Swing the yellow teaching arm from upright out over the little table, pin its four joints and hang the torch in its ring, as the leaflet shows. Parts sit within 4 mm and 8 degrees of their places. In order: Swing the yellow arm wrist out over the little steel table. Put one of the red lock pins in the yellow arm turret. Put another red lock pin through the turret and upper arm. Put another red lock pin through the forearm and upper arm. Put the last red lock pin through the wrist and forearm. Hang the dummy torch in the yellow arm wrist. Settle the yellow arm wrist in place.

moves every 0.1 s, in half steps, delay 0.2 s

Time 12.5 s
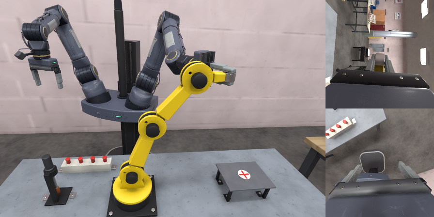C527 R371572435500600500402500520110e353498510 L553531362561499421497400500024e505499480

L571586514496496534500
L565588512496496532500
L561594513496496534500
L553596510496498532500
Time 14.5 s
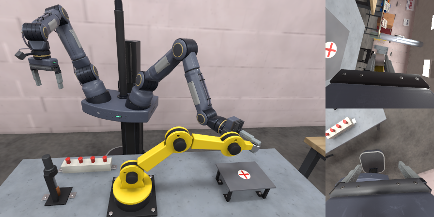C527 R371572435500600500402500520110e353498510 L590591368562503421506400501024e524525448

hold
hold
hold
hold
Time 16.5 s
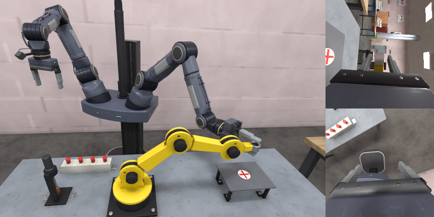C527 R371572435500600500402500520110e353498510 L589592368562498421497400499046e524527445

L476500564504504495490
L454506547508512488500
L430510516512520481500
L415512503516524476500
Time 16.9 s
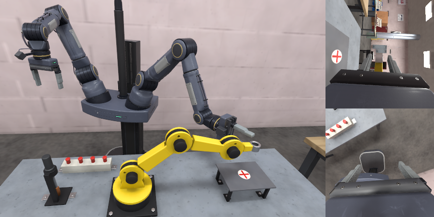C527 R371572435500600500402500520110e353498510 L586592378561499420495400498046e524523449

L410512499518526474500
L410514501518526474500
L410516501518526476500
L410516501518526476500
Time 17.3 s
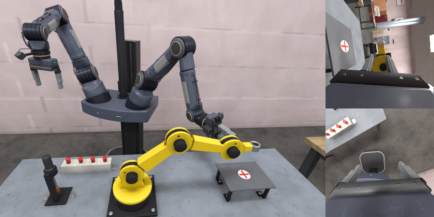C527 R371572435500600500402500520110e353498510 L570595380547499412479403489036e522522449

L410514501518526476500
L410514501518526474500
L414514501518526476500e475490492
L412514500518526476500
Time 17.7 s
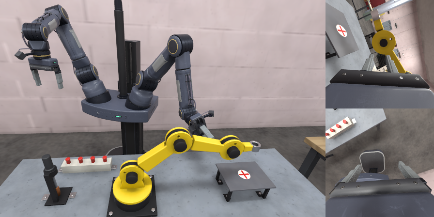C527 R371572435500600500402500520110e353498510 L551598380530505405460410483036e519520448

L412514500518526476500
L415516503518526476500
L417518506518526476500
L415518505518526476500
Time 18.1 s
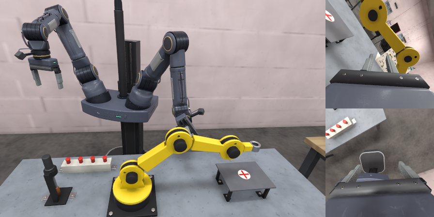C527 R371572435500600500402500520110e353498510 L533602379514513402441422481036e514517447

L413520502518526476500
L411520504518526476500
L415518505518526476500
L414518507518526476500
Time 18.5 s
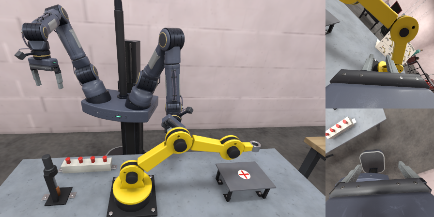C527 R371572435500600500402500520110e353498510 L513606380498526404423438485036e507513448

L416516507518526476500
L414518509518526476500e458482506
L414518509518526474500
L417520506518524476500
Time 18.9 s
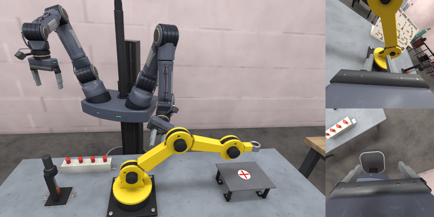C527 R371572435500600500402500520110e353498510 L498610381487538408413451492036e503511449

L417518504518526476500
L417518504518526476500
L417518506518526474500
L415518509518526474500
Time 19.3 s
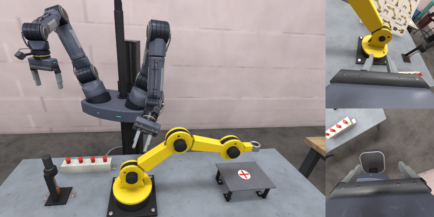C527 R371572435500600500402500520110e353498510 L478615382479554419405470505036e492507450

L419516511518526476500
L417516510518526476500
L417516510520524477500
L419516511518524476500
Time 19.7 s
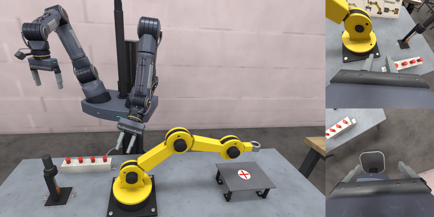C527 R371572435500600500402500520110e353498510 L461619383476568431403486520036e481505451

L430514510515522479500
L445512510512518483500
L466508508507512490500
L484502503504506495500
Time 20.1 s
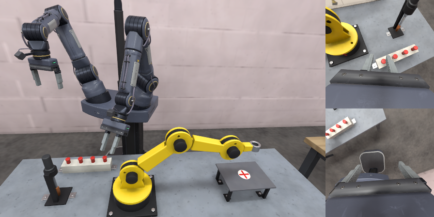C527 R370572435500600500402500520110e353498510 L445622385477579444406498535036e468506452

hold
hold
L501500503
hold
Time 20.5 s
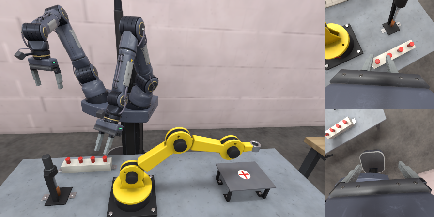C527 R370572435500600500402500520110e353498510 L442623385478582447408501539036e467506452

hold
hold
hold
L502498501
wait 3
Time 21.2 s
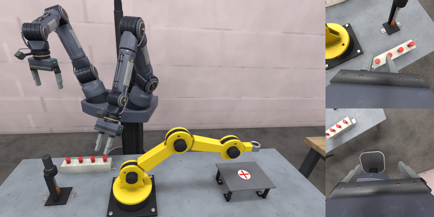C527 R370572435500600500402500520110e353498510 L442623385478582447408500539036e467506451

L502508501
L504522501
L506536502502498501500
L507546504
L508542502500498500500
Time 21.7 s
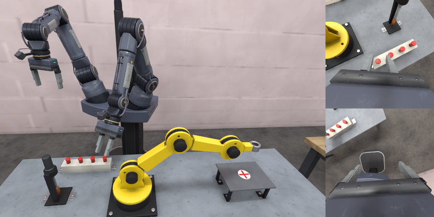C527 R370572435500600500402500520110e353498510 L443627385478582447408500538036e466508448

L505528504e477520478
L503514503e486510490
Le495504496
hold
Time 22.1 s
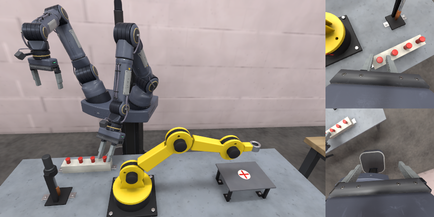C527 R370572435500600500402500520110e353498510 L444634386479582447407500537036e462512444

L502498501499498502464
hold
L501498503500500500500
hold
hold
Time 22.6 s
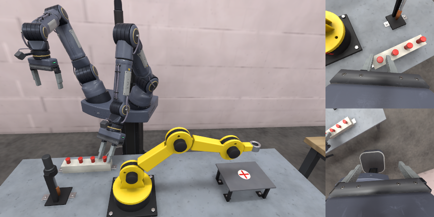C527 R370572435500600500402500520110e353498510 L444634386479582447407499537030e462513443

hold
L502496501
L502482501
L502464501
L501438503
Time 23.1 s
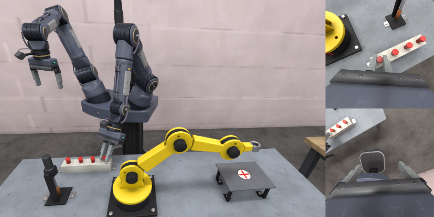C527 R370572435500600500402500520110e353498510 L444634386479582447407500537018e462512443

L507426498500498500500
L529440475500492500500
L553462450500484500500
L569482431500480500500
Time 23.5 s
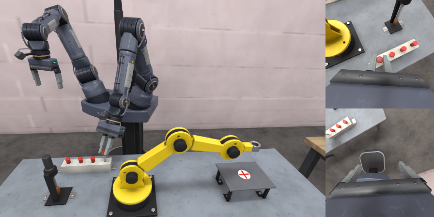C527 R370572435500600500402500520110e353498510 L444623385479582447407500537018e468506451

L575486427500478500500
L576488429498478499500
L572488436498478499500
L555492452498484499500
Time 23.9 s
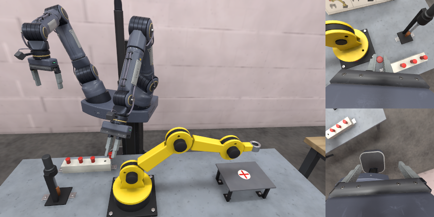C527 R370572435500600500402500520110e353498510 L457618373486582445403500524018e477506450

L534496473500490500500
L516498488
hold
L499498502
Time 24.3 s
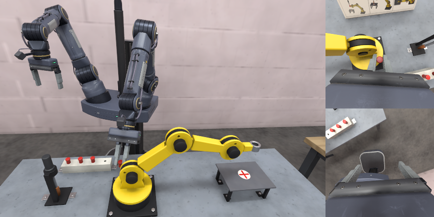C527 R371572435500600500402500520110e353498510 L469616362493582443401500513018e481509446

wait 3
L499500502
L500504500
L500512500501500498500
L500516500503500499500
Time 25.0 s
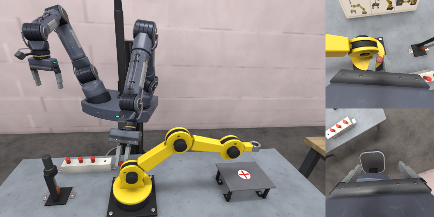C527 R371572435500600500402500520110e353498510 L469617361493582443401500512018e481509445

L500520500
L502522501
L501524503
L501524503
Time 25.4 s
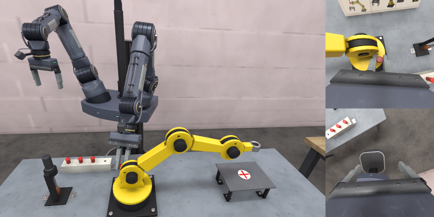C527 R371572435500600500402500520110e353498510 L469621361494583444401500512018e480511442

L501524503
L502524501
L502520501
L502514501
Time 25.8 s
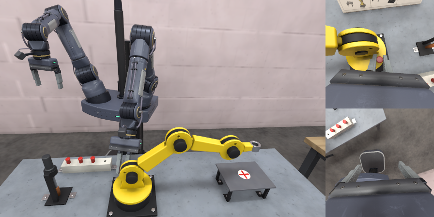C527 R370572435500600500402500520110e353498510 L469626361493583444401500512018e479513440

hold
hold
hold
L502498501500500500519
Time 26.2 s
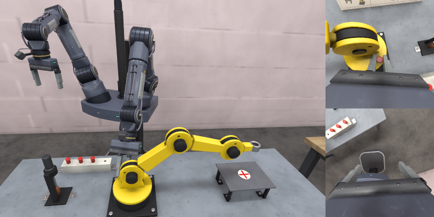C527 R370572435500600500402500520110e353498510 L469628361493583444401500512018e478515438

hold
hold
hold
hold
hold
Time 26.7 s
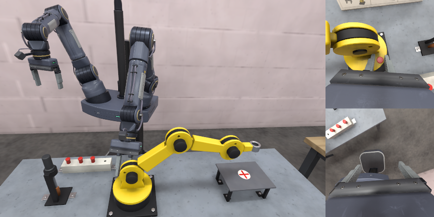C527 R371572435500600500402500520110e353498510 L470629361493583444401500512037e479515438

L500492506
L502478515
L498464527501498498500
L490456539504498499500
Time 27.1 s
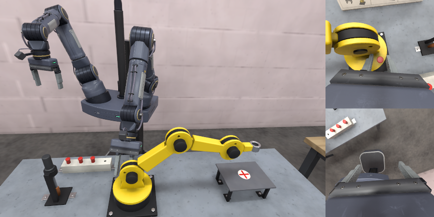C527 R371572435500600500402500520110e353498510 L470628362493583444401500512037e479515438

L468466542515494500500
L443488541527490500500
L423506539534488500500
L416512541538488499500
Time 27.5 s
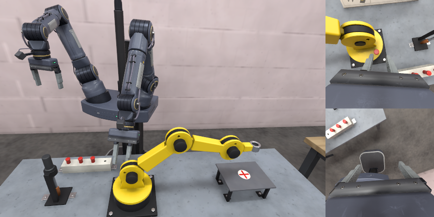C527 R371572435500600500402500520110e353498510 L464621370496588453400499508037e474508447

L417512544538488499500
L417512544538488499500e460520481
L422510543535488501500
L426510542534488500500
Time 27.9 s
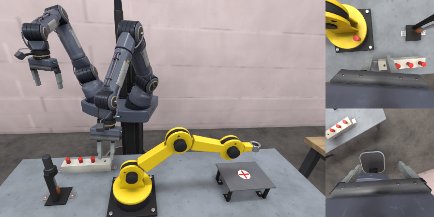C527 R370572435500600500402500520110e353498510 L448623377499597474400499500037e466510446

L439508535529490501500
L457504524521494500500
L477502512513496500500
L492500506
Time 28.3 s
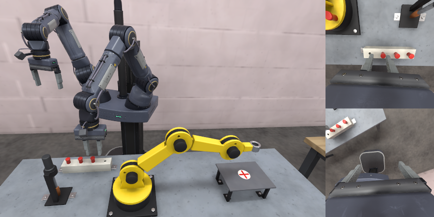C527 R370572435500600500402500520110e353498510 L434625385501600496400500492037e459515442

hold
hold
hold
hold
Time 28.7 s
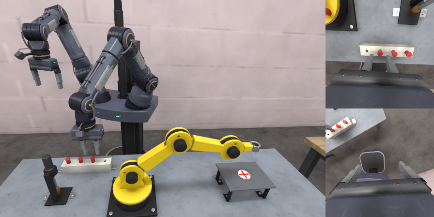C527 R370572435500600500402500520110e353498510 L432625386501600500400501491037e457516440

L499508502
L499518502499500502500
L499534502
L500542500
L497538501
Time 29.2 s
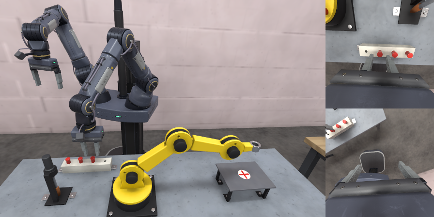C527 R370572435500600500402500520110e353498510 L432628386500600500400500491037e457517440

L497524501
L499512502
L501504503499500502500
hold
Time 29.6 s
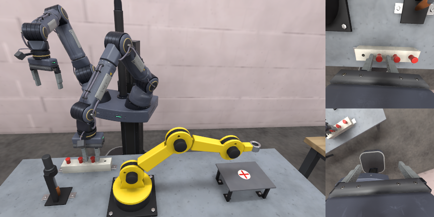C527 R370572435500600500402500520110e353498510 L432635386500600500400500491037e455521436

hold
hold
L500498500498500499464
hold
L501498503500500500500
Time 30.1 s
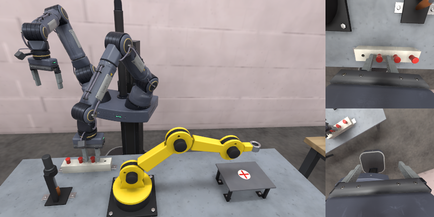C527 R370572435500600500402500520110e353498510 L432635386500600500400500491037e455521436

hold
hold
hold
hold
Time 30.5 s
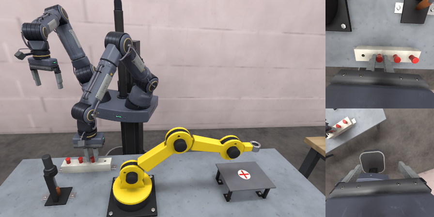C527 R370572435500600500402500520110e353498510 L432635386500600500400500491018e455521436

hold
L500488500
L500470500
L502446501
L504426501497500501500
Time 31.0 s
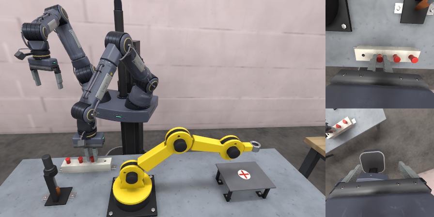C527 R370572435500600500402500520110e353498510 L432633386500600500400500491018e456520437

L509432497491496503500
L519458493482492505500
L524482489472488508500
L527492487465486510500
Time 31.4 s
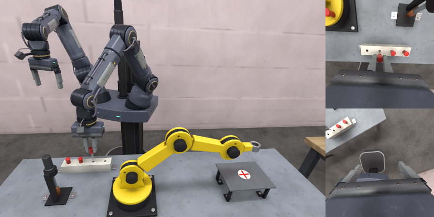C527 R370572435500600500402500520110e353498510 L433621385498600493401497488018e460512444

L529496486464484510500
L529496488465484510500
L531494489465484510500
L533492489464484510500
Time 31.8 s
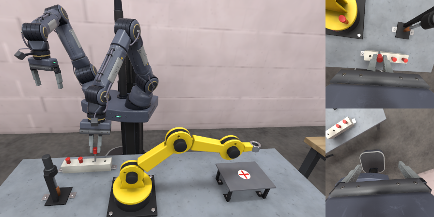C527 R370572435500600500402500520110e353498510 L438620382493596472403487481018e462508449

L531492489464484510500
L529492488465486510500
L529494486465486510500
L531494489464484510500
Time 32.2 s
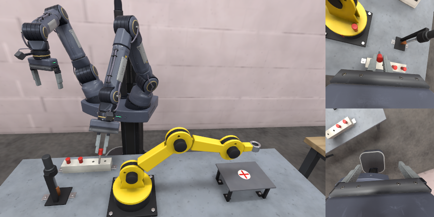C527 R370572435500600500402500520110e353498510 L445618379491585448407474475018e460505455

L531492489463484512500
L530490491465484510500
L535490490465484510500
L534488492464484510500
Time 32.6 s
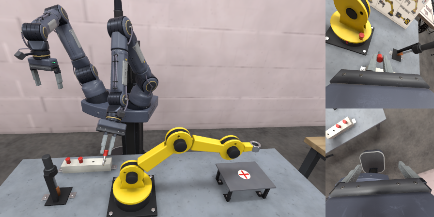C527 R370572435500600500402500520110e353498510 L451617377492568427412460473018e453507455

L536488492463484512500
L536490492463484512500
L534490492464486510500
L536490492464486510500
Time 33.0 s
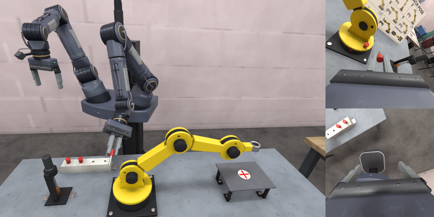C527 R370572435500600500402500520110e353498510 L458615375497547412419447475018e446513450

L534490492465484510500
L535490494465484510500
L533490496465486510500
L533490496465486510500e483564461
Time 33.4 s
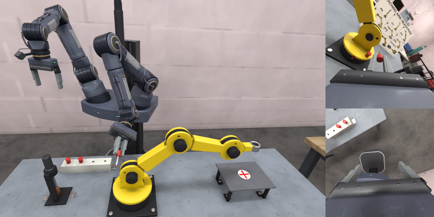C527 R370572435500600500402500520110e353498510 L465613373504524403426436481018e441523441

L528490498470488508500
L521492500479490506500
L512496502488494505500
hold
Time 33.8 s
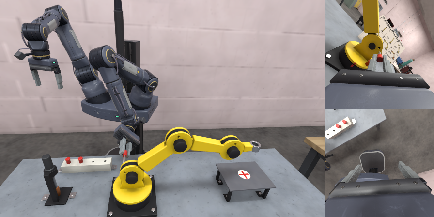C527 R370572435500600500402500520110e353498510 L471611372513502401432428490018e438537432

L501500503498500499500
hold
L502498501
hold
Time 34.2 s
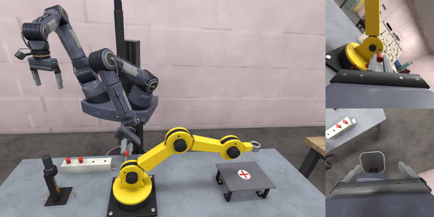C527 R370572435500600500402500520110e353498510 L472612372514499401432427491018e438538432

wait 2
L503498499500498500500
L503496497
L502496494500496500500
L502498492500494500500
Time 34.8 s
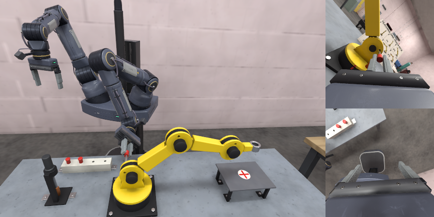C527 R370572435500600500402500520110e353498510 L472611371515499401432427490018e438538432

L504498487
L507498479
L506496473
L504498472
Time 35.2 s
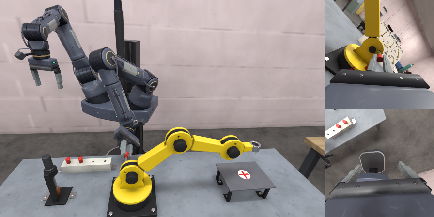C527 R370572435500600500402500520110e353498510 L473611368518499402433427488018e439537432

L504498472
L506500475
L505498478
L507498479
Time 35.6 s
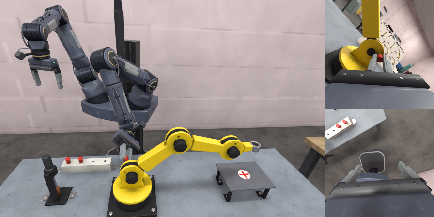C527 R370572435500600500402500520110e353498510 L474611363518499402433427488018e441537430

L504498487
hold
L503498499500498500500
hold
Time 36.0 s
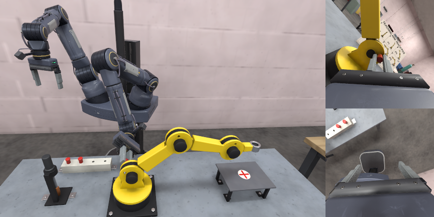C527 R370572435500600500402500520110e353498510 L474611360518499402433427488018e442538430

hold
L502498501500500500519
hold
hold
hold
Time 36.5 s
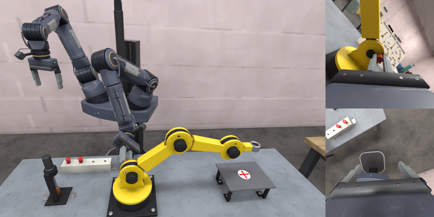C527 R370572435500600500402500520110e353498510 L474611360518499402433427488018e442538430

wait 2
L499498504
L498498518
L495500536
L486500552503502499500e479494514
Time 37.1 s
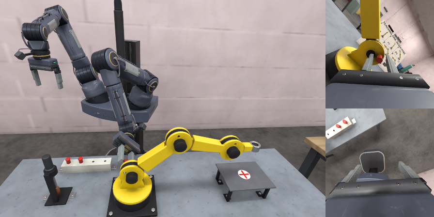C527 R370572435500600500402500520110e353498510 L474611360518500402433427488037e442537430

L477500556509504499500e476486524
L466504542518508495500e486468531
L462510522528512492500e499454535
L459512510534516492500e509446538
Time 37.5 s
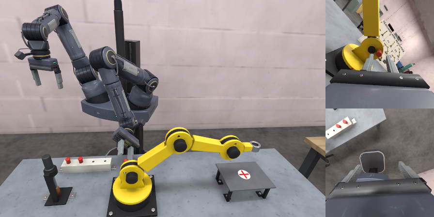C527 R370572435500600500402500520110e353498510 L471611369517502401432428487037e438536433

L458512508536516490500
L458512508535516490500
L460514508535516490500
L462512509534516492500
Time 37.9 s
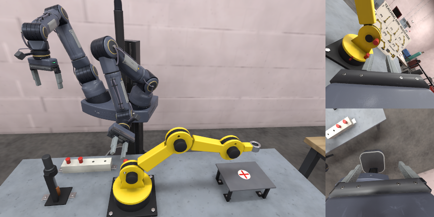C527 R370572435500600500402500520110e353497510 L463614372508523403426436479037e439525441

L460510508536516492500
L460510508536516490500
L459512510536516490500
L461512511535516490500
